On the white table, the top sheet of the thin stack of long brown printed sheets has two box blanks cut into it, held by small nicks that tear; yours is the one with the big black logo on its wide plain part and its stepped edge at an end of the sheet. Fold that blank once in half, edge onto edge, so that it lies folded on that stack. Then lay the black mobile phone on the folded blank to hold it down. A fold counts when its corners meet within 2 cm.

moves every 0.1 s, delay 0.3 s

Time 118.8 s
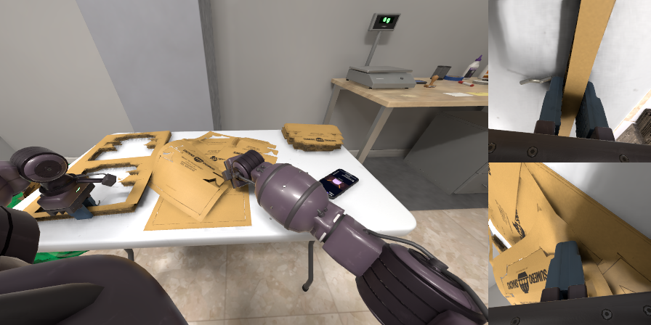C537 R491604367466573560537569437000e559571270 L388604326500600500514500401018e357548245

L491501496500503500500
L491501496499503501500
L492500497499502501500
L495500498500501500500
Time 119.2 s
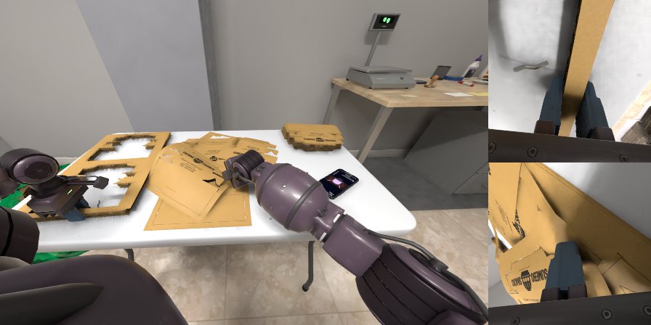C537 R491604367466573560537569437000e559571270 L385604324500600501511501401018e357547242

hold
hold
hold
hold
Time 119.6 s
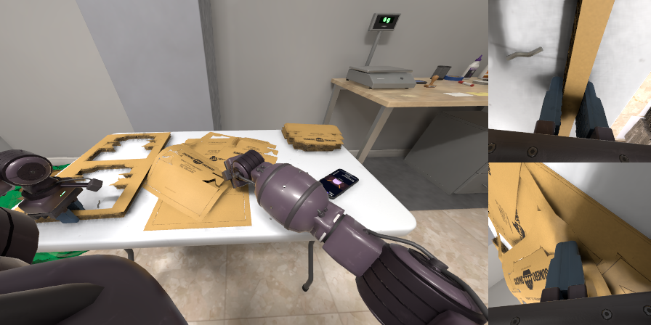C537 R491604367466573560537569437000e559571270 L381604323500600500508500400018e357545240

hold
hold
hold
hold
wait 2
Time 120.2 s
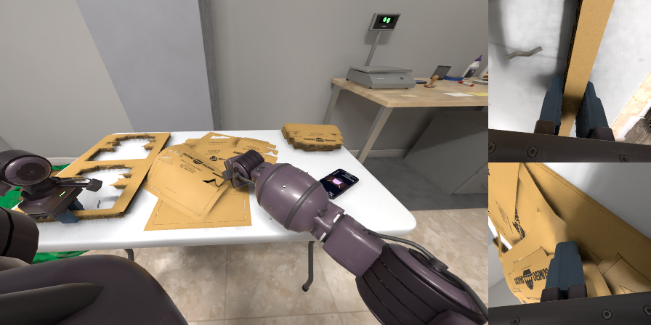C537 R491604367466573560537569437000e559571270 L381604323500600500508500400018e357545240

hold
hold
hold
hold
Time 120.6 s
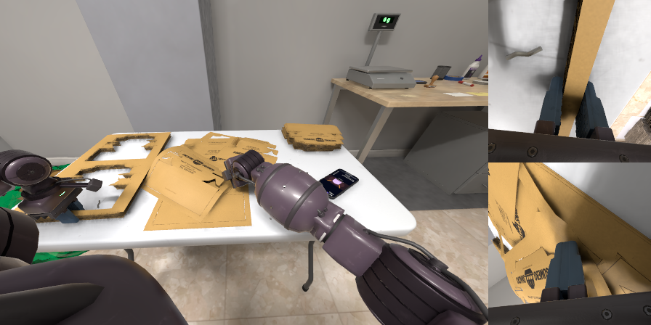C537 R491604367466573560537569437000e559571270 L381604323500600500508500400018e357545240

hold
hold
hold
hold
hold
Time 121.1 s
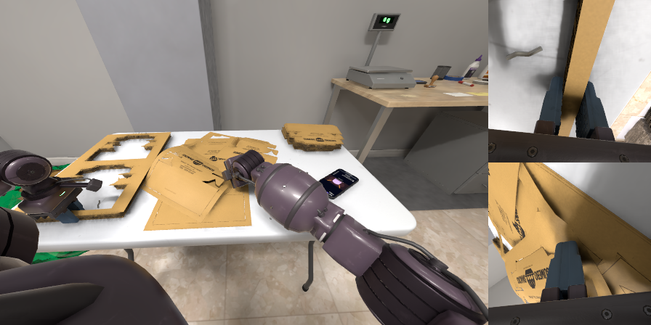C537 R491604367466573560537569437000e559571270 L381604323500600500508500400018e357545240

hold
hold
hold
hold
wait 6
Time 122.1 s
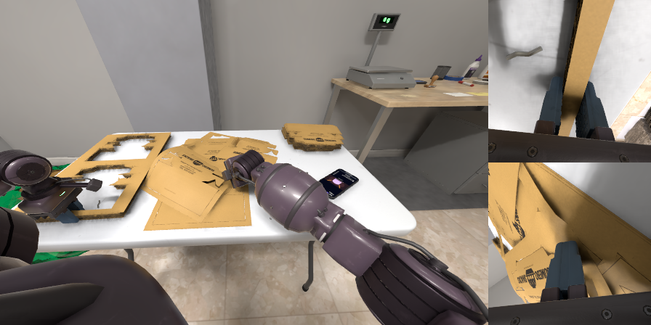C537 R491604367466573560537569437000e559571270 L381604323500600500508500400018e357545240

hold
hold
hold
hold
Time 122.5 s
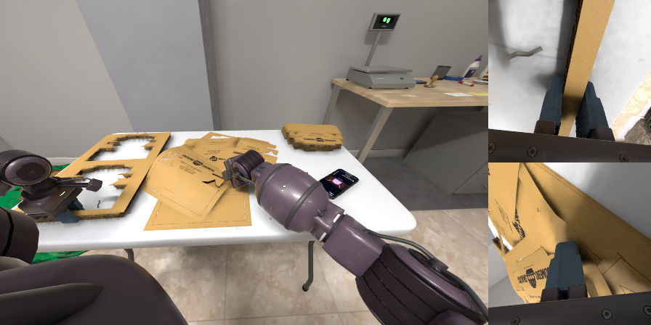C537 R491604367466573560537569437000e559571270 L381604323500600500508500400018e357545240

hold
hold
hold
hold
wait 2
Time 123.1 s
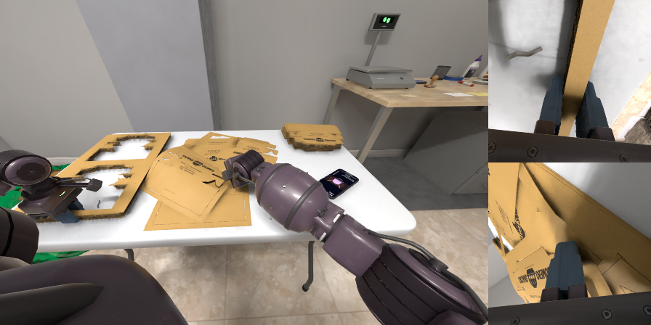C537 R491604367466573560537569437000e559571270 L381604323500600500508500400018e357545240

hold
hold
hold
hold
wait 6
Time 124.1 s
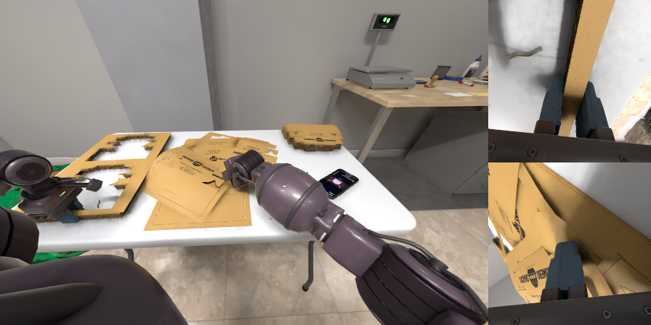C537 R491604367466573560537569437000e559571270 L381604323500600500508500400018e357545240

hold
hold
hold
hold
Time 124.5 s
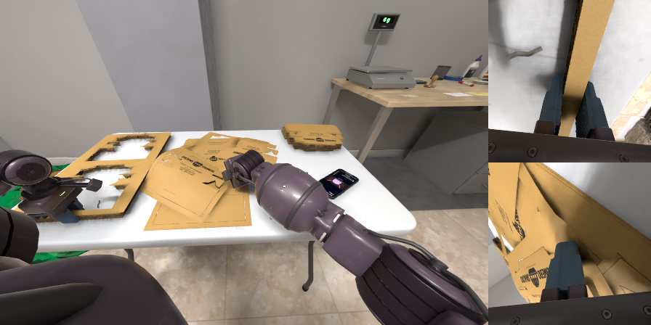C537 R491604367466573560537569437000e559571270 L381604323500600500508500400018e357545240

hold
hold
hold
hold
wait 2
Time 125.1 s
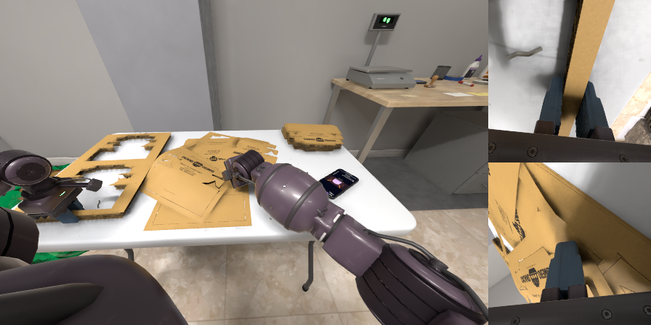C537 R491604367466573560537569437000e559571270 L381604323500600500508500400018e357545240

hold
hold
hold
hold
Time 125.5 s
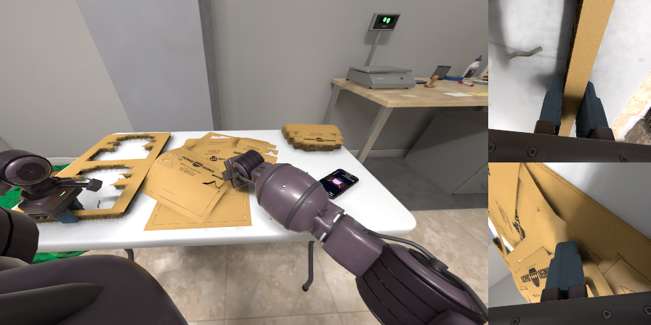C537 R491604367466573560537569437000e559571270 L381604323500600500508500400018e357545240

hold
hold
hold
hold
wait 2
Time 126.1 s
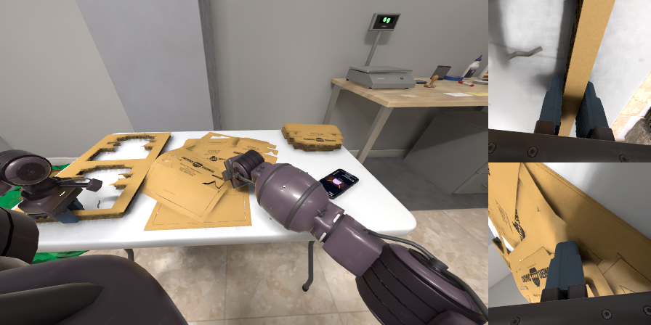C537 R491604367466573560537569437000e559571270 L381604323500600500508500400018e357545240

hold
hold
hold
hold
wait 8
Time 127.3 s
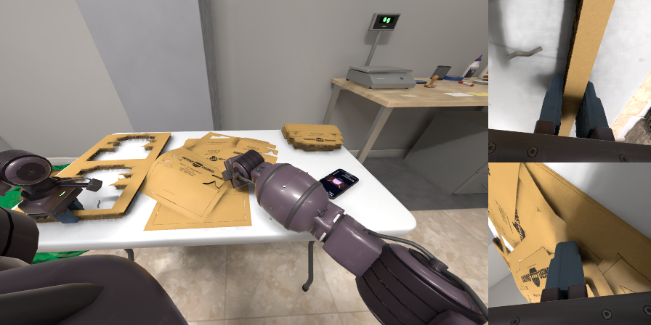C537 R491604367466573560537569437000e559571270 L381604323500600500508500400018e357545240

hold
hold
hold
L500501501500500500490
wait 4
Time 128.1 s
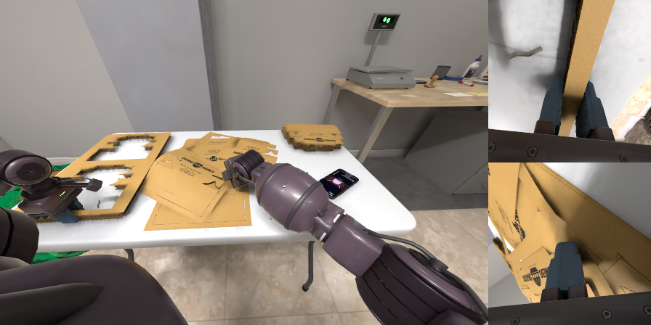C537 R491604367466573560537569437000e559571270 L381604323500600500508500400018e357545240

L500500500
L500498500
L500497501
L500496501
L500495500
